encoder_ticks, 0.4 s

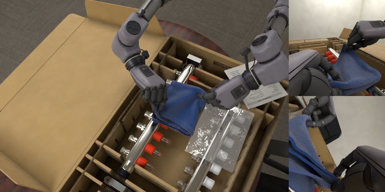R joints 39 -7 55 59 -60 -106, 690 -14 151, 57 35 -75, 1 90 43, 0, tips 14 47 124, 22 63 126, 5 45 62, -12 43 56, -28 40 51. L joints 11 -4 94 38 -61 -3, 561 97 129, 6 -64 -77, -98 12 -18, 0, tips 11 -44 123, 22 -60 125, 5 -45 63, -12 -43 56, -28 -40 51. Torso joints 496. Base. Camera 974 193 883, -36 -31 -88, -53 84 -8
2486,1965,2677,2718,1360,845,0,14,47,124,22,63,126,5,45,62,-12,43,56,-28,40,51,2171,2002,3118,2478,1352,2013,0,11,-44,123,22,-60,125,5,-45,63,-12,-43,56,-28,-40,51,496,0,0,2048

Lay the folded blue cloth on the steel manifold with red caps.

2506,1954,2643,2726,1384,816,0,16,57,120,21,50,122,5,45,62,-12,42,56,-28,40,51,2171,2002,3118,2478,1352,2013,0,16,-52,120,21,-50,121,5,-45,63,-12,-43,56,-28,-40,51,496,0,0,2048
